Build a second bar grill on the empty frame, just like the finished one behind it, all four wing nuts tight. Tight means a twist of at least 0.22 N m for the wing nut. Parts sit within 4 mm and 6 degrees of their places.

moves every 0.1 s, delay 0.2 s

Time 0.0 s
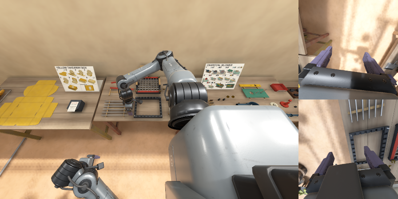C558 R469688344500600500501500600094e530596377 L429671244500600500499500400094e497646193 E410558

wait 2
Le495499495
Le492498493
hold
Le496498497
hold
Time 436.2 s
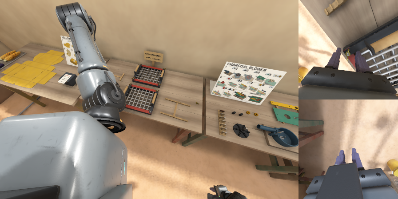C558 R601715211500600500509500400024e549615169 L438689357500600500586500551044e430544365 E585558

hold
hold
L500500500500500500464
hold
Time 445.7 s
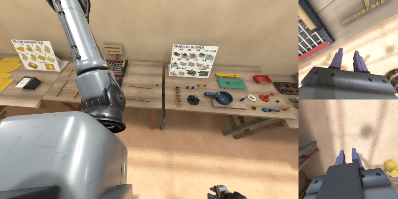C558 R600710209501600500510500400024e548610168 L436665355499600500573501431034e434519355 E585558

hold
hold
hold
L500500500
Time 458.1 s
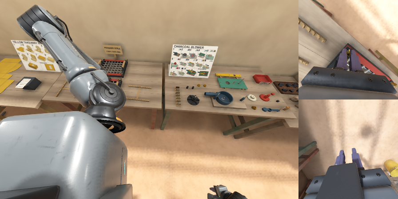C558 R599710210500600500510500401024e548610168 L419680367500600500410500457013e406538348 E585558

L500502500
L501502500
L501502500
L500502500
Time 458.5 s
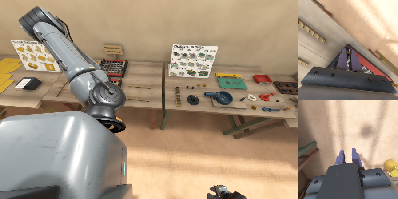C558 R599710210500600500510500401024e548610168 L419681367500600500410500457013e406539348 E585558

L500502500
L500502500
L500502500
L500502500
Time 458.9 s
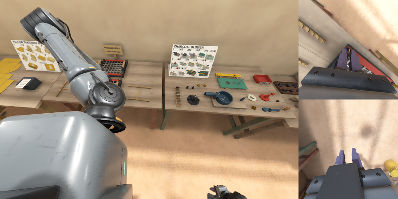C558 R599710210500600500510500401024e548610168 L420682367500600500410500457013e406540349 E585558

L500502500
L500500500
hold
hold
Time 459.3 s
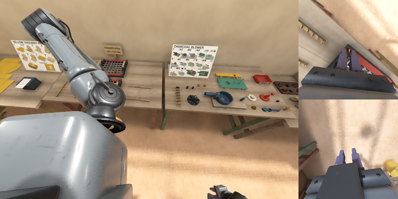C558 R599710210500600500510500401024e548610168 L420683367500600500410500457013e406541349 E585558

hold
hold
hold
hold
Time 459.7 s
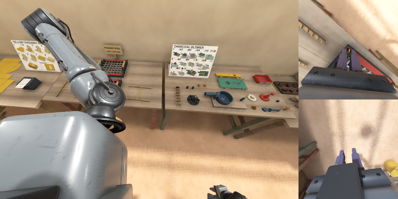C558 R599710210500600500510500401024e548610168 L420683367500600500410500457013e406541349 E585558

hold
hold
L500500500500512500500
L500500500500529500500
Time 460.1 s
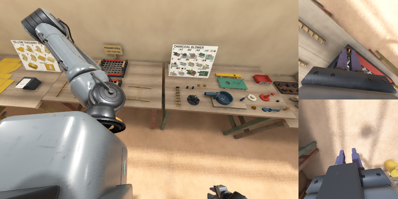C558 R599710210500600500510500401024e548610168 L420683367500600500410500457013e406541349 E585558

L500501500500539500500
L500501500500541500500
L500501500500541500500
L500501500500541500500
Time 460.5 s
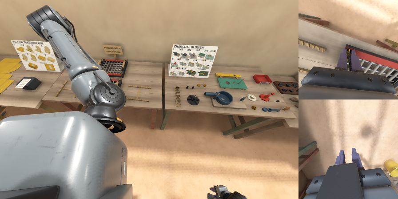C558 R599710210500600500510500401024e548610168 L419683367500600500400500500013e410539352 E585558

L500501500500541500500
L500501500500541500500
L500501500500540500500
L500501500500541501500
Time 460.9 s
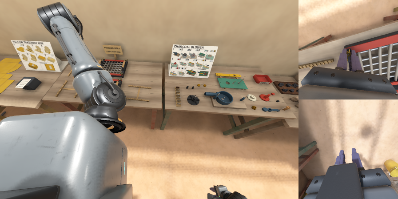C558 R599710210500600500510500401024e548610168 L419683367500600500419500559013e417538357 E585558

L500501500500541501500
L500501500500541500500
L500501500500541500500
L500500500500541500500
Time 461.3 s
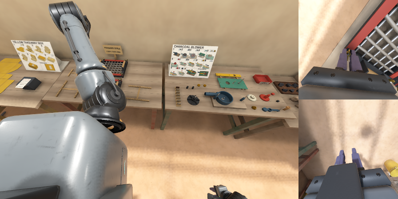C558 R599710210500600500510500401024e548610168 L419683367500600500468500595013e424537361 E585558

L500501500500541500500
L500501500500541501500
L500501500500540501500
L500501500500540500500
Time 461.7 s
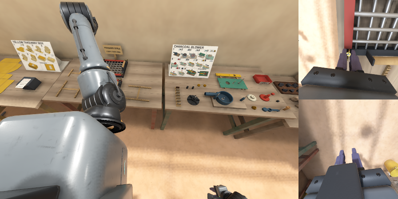C558 R599710210500600500510500401024e548610168 L419683367500600500530500595013e430538364 E585558

L500501500500541500500
L500500500500541500500
L500501500500541500500
L500501500500541500500
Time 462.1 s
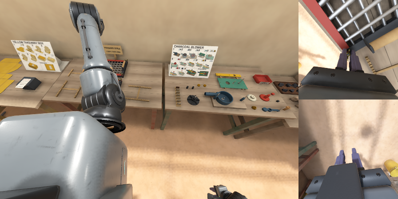C558 R599710210500600500510500401024e548610168 L419683368500600500580500560013e436539367 E585558

L500501500500541500500
L500501500500541500500
L500500500500541500500
L500501500500541500500
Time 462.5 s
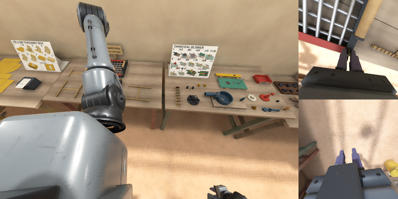C558 R599710210500600500510500401024e548610168 L419683368500600500600500502013e441541369 E585558

L500501500500541501500
L500501500500541500500
L500501500500541500500
L500501500500541500500
